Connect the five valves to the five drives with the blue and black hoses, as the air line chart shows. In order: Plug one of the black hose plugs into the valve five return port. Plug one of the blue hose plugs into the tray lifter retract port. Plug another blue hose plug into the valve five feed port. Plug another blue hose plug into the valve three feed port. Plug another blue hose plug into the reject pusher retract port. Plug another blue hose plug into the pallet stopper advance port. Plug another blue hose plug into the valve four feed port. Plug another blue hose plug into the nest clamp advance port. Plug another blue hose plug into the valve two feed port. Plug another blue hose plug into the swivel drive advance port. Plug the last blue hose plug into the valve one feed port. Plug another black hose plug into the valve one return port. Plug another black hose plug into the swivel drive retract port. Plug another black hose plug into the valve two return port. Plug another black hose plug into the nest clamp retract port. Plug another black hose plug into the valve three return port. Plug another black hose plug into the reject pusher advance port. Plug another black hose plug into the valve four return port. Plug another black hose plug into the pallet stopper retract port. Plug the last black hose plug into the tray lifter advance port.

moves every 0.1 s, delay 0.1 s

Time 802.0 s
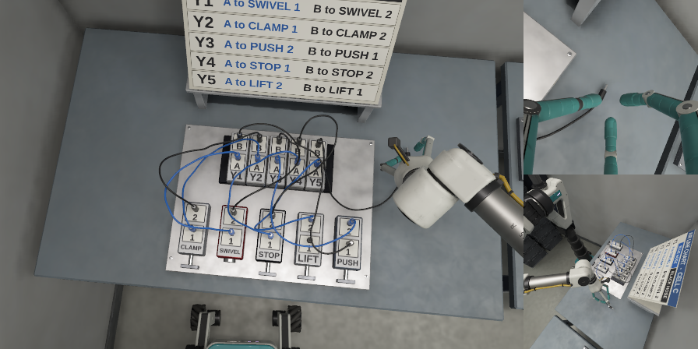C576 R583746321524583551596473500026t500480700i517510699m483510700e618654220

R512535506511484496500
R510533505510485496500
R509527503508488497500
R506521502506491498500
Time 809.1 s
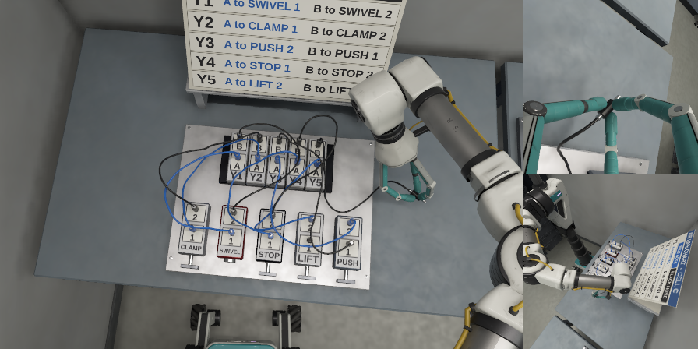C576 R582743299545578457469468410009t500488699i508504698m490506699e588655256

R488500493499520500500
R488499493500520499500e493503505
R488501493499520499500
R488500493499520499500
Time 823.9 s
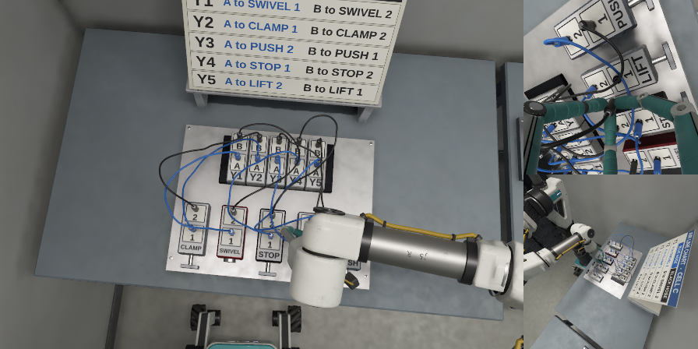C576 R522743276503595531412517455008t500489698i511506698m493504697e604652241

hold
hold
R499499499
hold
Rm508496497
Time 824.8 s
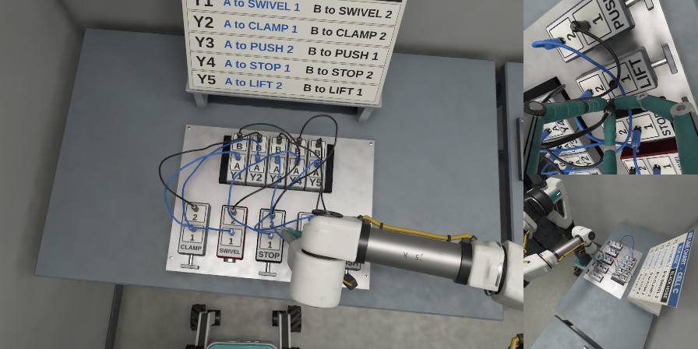C576 R522747276503595531412517455008t500489698i510505698m492503697e604654241

hold
hold
R498502501498500499500
R498505502496500499500
R499507502495500498500
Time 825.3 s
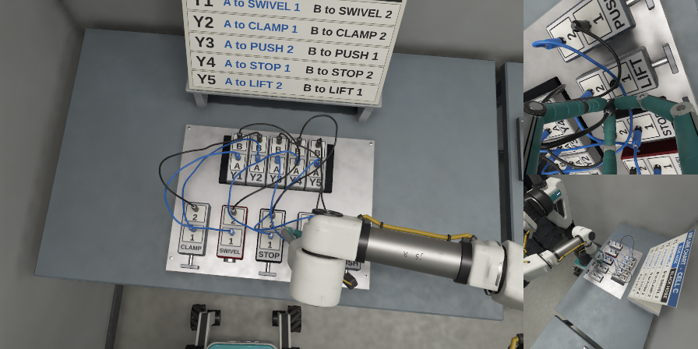C576 R522747277503595531412517455008t500489698i510505698m492503697e604654241

R501507501
R504505499498500499500i489492495m509498498
R507502498
R508499497t500508498i487493496m511495496
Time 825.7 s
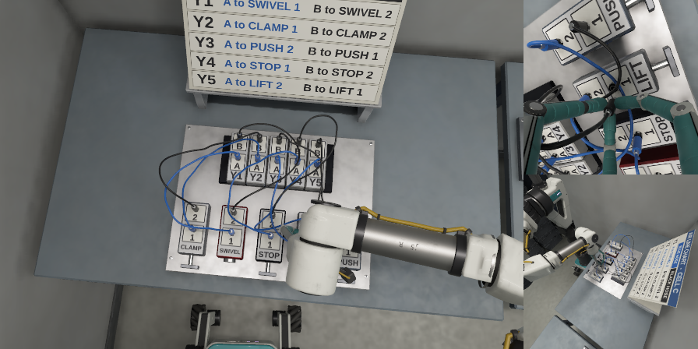C576 R522750277504596526413517454008t500489698i510505698m492503698e603655243

R507498497
R504498498
hold
R500499499
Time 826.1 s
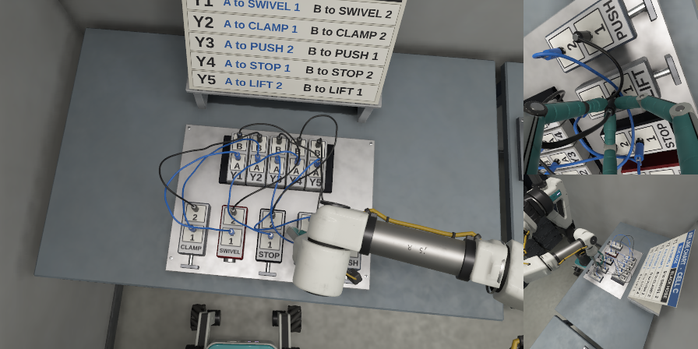C576 R525750276504596526413516454007t500490698i510506699m492503698e605655240

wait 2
R500499499
R500500499
R500501499
hold
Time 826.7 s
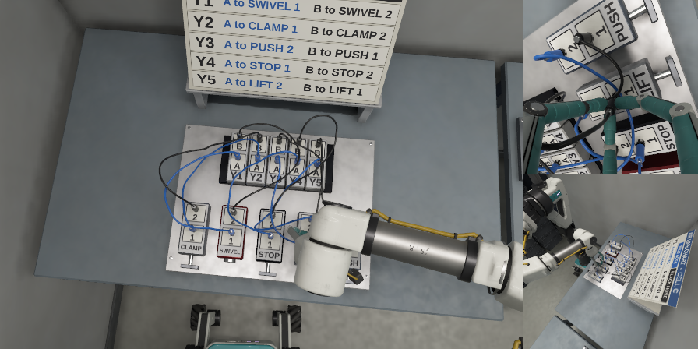C576 R525750276504596526413516454007t500490698i510506699m492503698e605655240

R499501500e501498499
R498501500
R498502500
hold
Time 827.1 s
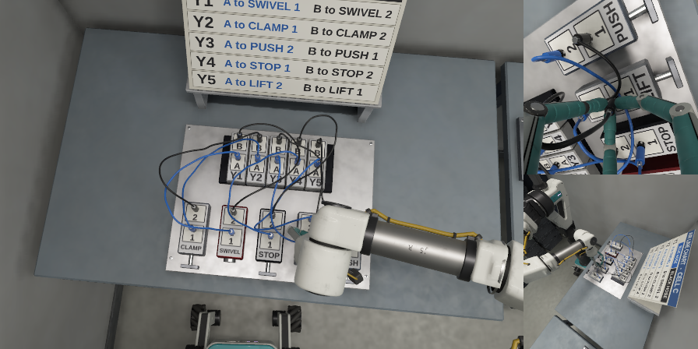C576 R525751277504596526413516454007t500490698i510506699m492503698e605655240

hold
R499500498
hold
R498501498
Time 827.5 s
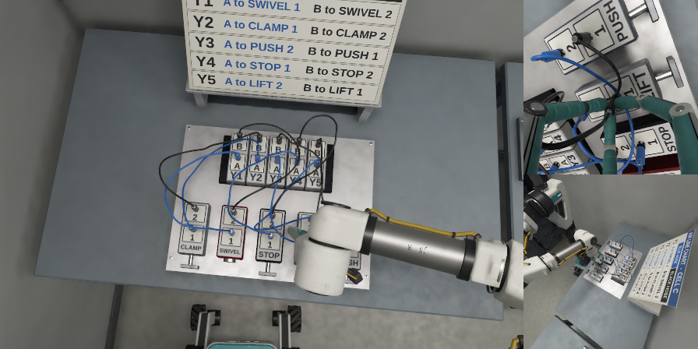C576 R525751277504596526413516454007t500490698i510506699m492503698e605655240

hold
R499501499
Rt500509497i485492494m513494495
R500502500t500511496i483490493m515493494
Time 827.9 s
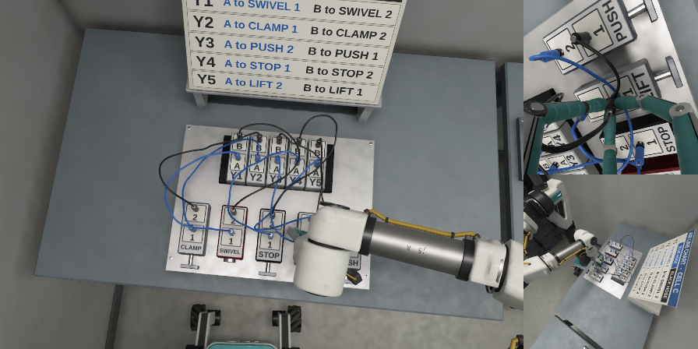C576 R525751276504596526413516454007t500490698i510506699m493503698e605655241

Rt500513495i481489491m517492493
hold
Rt500512496
hold
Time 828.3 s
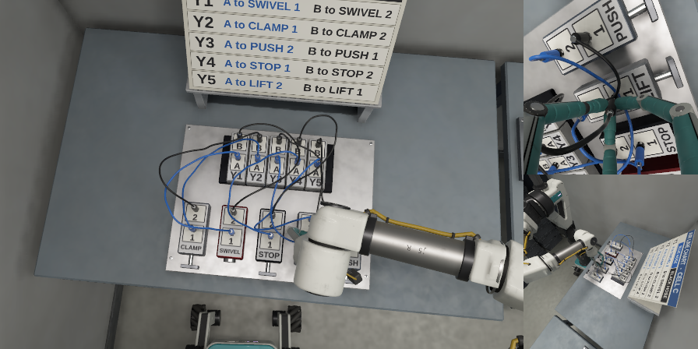C576 R525751276504596526413516454006t500491697i510506699m493503698e605655240

hold
R499500499i480488491m518491492
R499498499t500513495i480487491m519491492
R499495499
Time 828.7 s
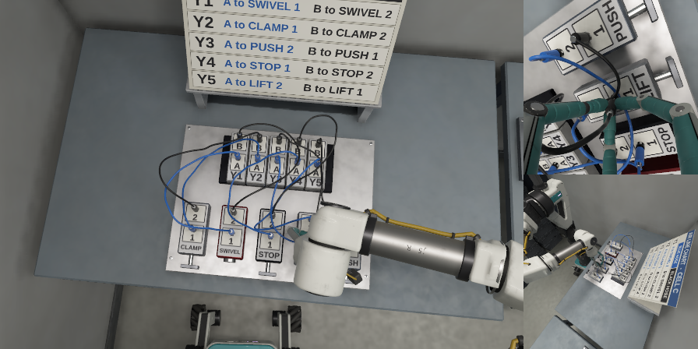C576 R525751276504596526413516454006t500491697i510506699m493503697e605655240

R499494500m519492492
R496494502t500508497i486491494m512496495
R492496505
R490499508t500508498
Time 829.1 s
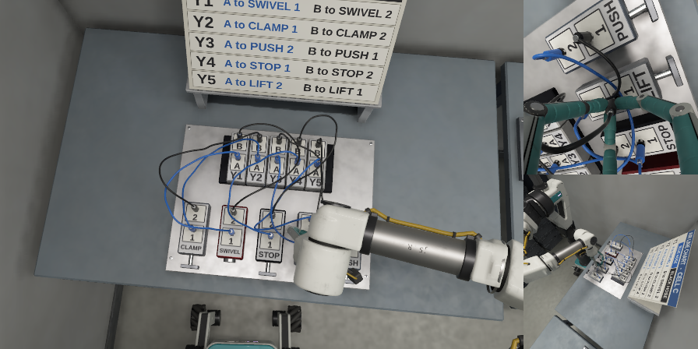C576 R525750277504596526413516454007t500490697i510506699m493503698e605655240

R490501510i486491494
R493501507
hold
Rt500509497i485491494m513494495
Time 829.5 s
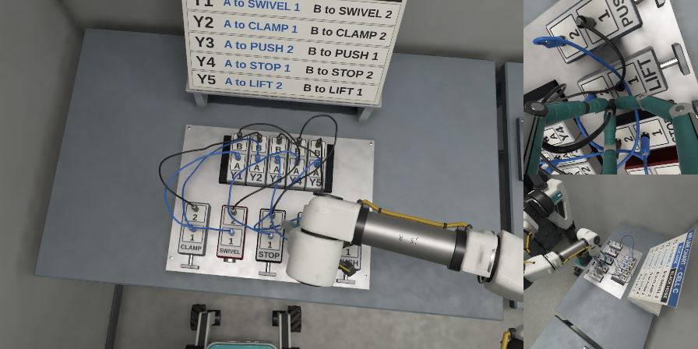C576 R522750280505596526413516454007t500490698i510506699m493503697e602655243

hold
hold
R501500500497500500500
R504501501495500500500
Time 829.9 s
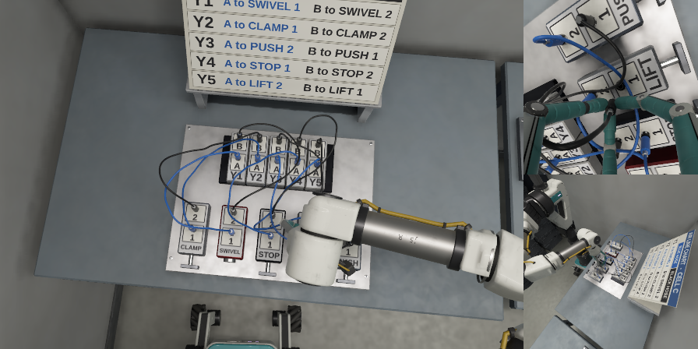C576 R522750280504596526413516454007t500490698i510506699m493503697e602655244

R509500500
R512500498
R513499494
R512498491
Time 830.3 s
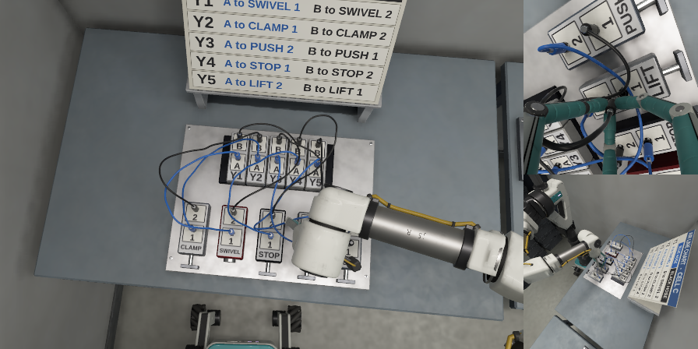C576 R525751280504598522413514454007t500490698i510506699m493503697e604655242

R509498489
R506497489500500499500
R502495491
R499494494
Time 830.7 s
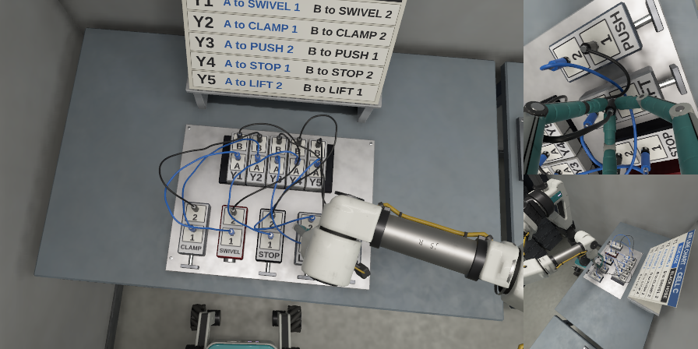C576 R529751277505597522413514454007t500490698i510506699m493503697e607656238

R494494497e499495501
R491496499
R489498500
R490500500
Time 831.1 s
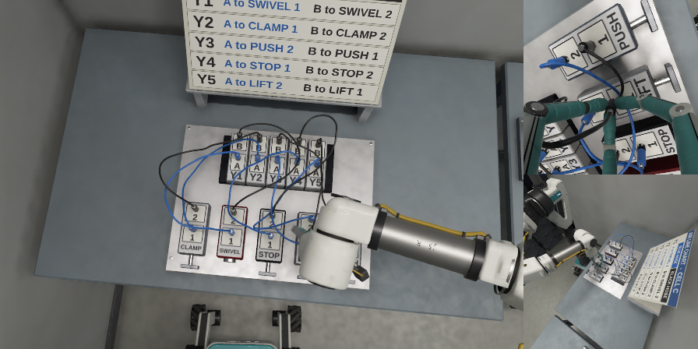C576 R527749276505597522413515454007t500490698i510506699m493503697e606654238

hold
hold
hold
hold
R499500501495500500500
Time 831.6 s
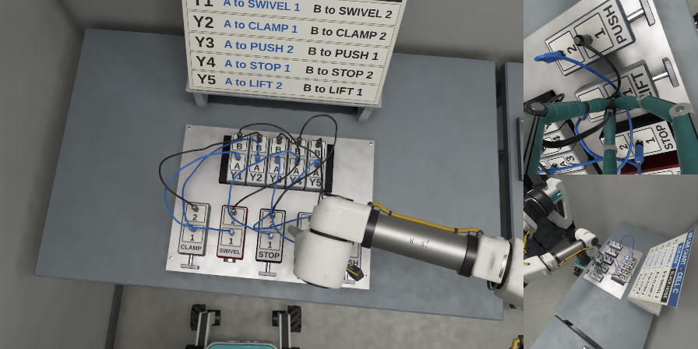C576 R526749276505597522413515454007t500490698i510506699m493503697e605654241

R498500502491500499500
R498500503491499499500
hold
R499499499498500500500
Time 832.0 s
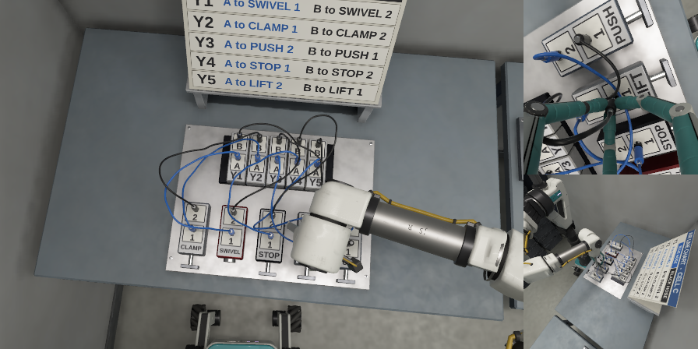C576 R525750277506599513413512452007t500490698i510506699m493503697e603654242

hold
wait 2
R499499500
hold
R499500501
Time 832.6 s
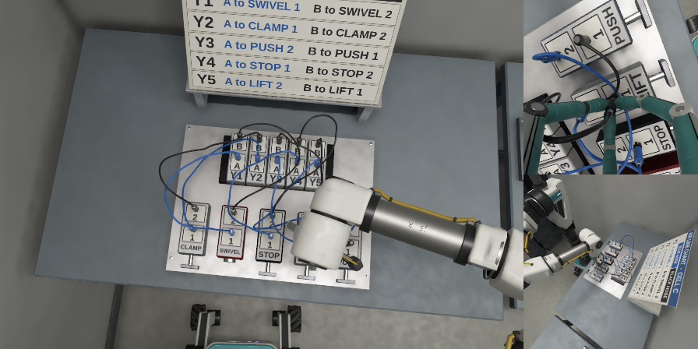C576 R525750276505599513413511452007t500490698i510506699m493503697e603655242

R499501500
R498501500
R498501499
R498501499
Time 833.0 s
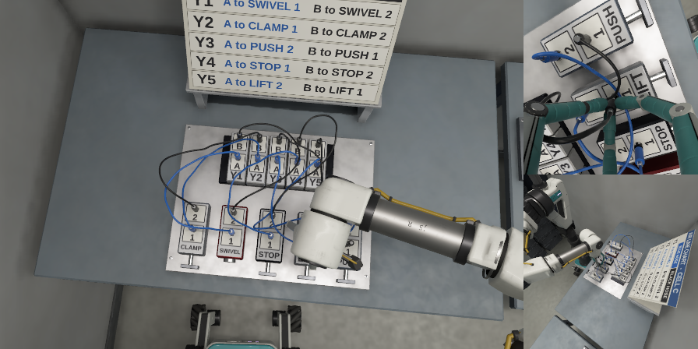C576 R525750277505599513413511452007t500490698i510506699m493503697e603655243

R499501499
R499501499
hold
R499500499
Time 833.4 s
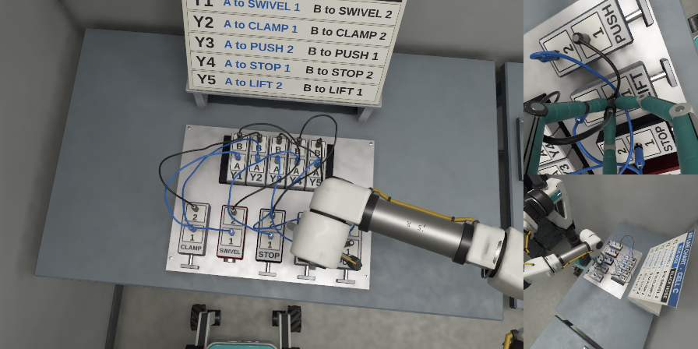C576 R525751277505599513413511452007t500490698i510506699m493503697e603655243

R499500499
R499500499
R499501499
hold
R499501499
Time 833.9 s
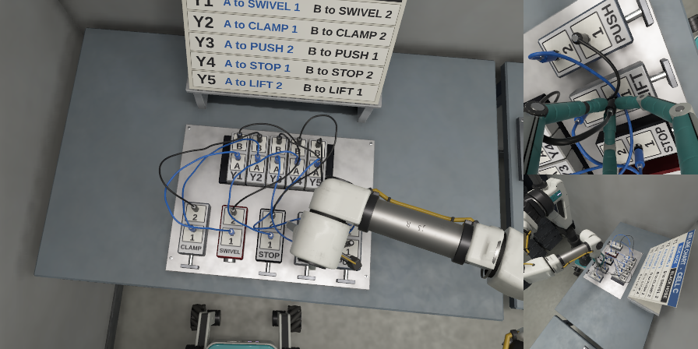C576 R525752277505599513413511452007t500490698i510506699m493503697e603655243

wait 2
Rt500511496i483490493m515493494
Rt500513495i481489491m517492493
Rt500515494i479487490m519490491
Rm519490492
